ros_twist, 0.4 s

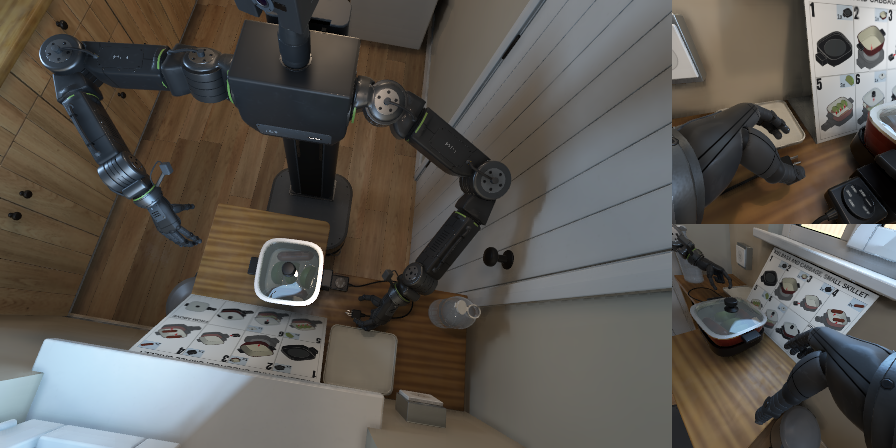R 383 -227 195, -17 38 -91, 91 41 0, 81, tips 13 -10 103, 18 89 104, 3 89 105, -10 90 102, -24 88 86. L 529 252 81, -2 -66 -75, -100 2 1, 49, tips 13 -9 105, 20 -69 106, 5 -70 105, -8 -34 55, -18 -33 49. Base. Camera 581 132 1007, -30 1 -95, -15 99 6

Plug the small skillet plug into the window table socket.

right_twist: {linear: {x: 0.000, y: 0.001, z: 0.000}, angular: {x: 0.00, y: 0.00, z: 0.00}}
right_gripper: {position: 0.081}
right_thumb: {thumb_x: 0.000, thumb_y: 0.000, thumb_z: 0.000}
right_index: {index_x: 0.000, index_y: 0.000, index_z: 0.000}
right_middle: {middle_x: 0.000, middle_y: 0.000, middle_z: 0.000}
right_ring: {ring_x: 0.000, ring_y: 0.000, ring_z: 0.000}
right_little: {little_x: 0.000, little_y: 0.000, little_z: 0.000}
left_twist: {linear: {x: 0.009, y: 0.021, z: -0.011}, angular: {x: -0.07, y: -0.01, z: 0.02}}
left_gripper: {position: 0.049}
left_thumb: {thumb_x: 0.000, thumb_y: 0.000, thumb_z: 0.000}
left_index: {index_x: 0.000, index_y: 0.000, index_z: 0.000}
left_middle: {middle_x: 0.000, middle_y: 0.000, middle_z: 0.000}
left_ring: {ring_x: 0.000, ring_y: 0.000, ring_z: 0.000}
left_little: {little_x: 0.000, little_y: 0.000, little_z: 0.000}
cmd_vel: {linear: {x: 0.000, y: 0.000}, angular: {z: 0.000}}
